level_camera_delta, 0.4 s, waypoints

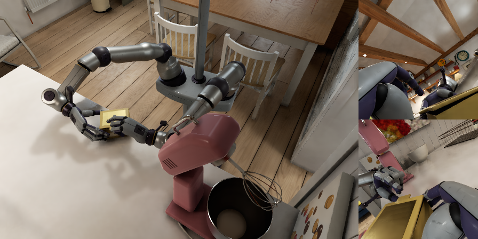R -319 855 671, 89 43 16, 18 0 -98, 106, tips 16 -14 135, 29 117 137, 6 105 138, -17 106 134. L -267 813 622, -85 46 26, 47 88 0, 23, tips 17 -20 137, 25 -82 139, 5 -36 99, -11 -31 88. Camera 902, 0 78 63, 100 0 0

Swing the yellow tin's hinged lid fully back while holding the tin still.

R500500500501500500488t502512504i499492502m500495500r500499500 L492468504500500500500t500500500i500500499m500500500r500500500
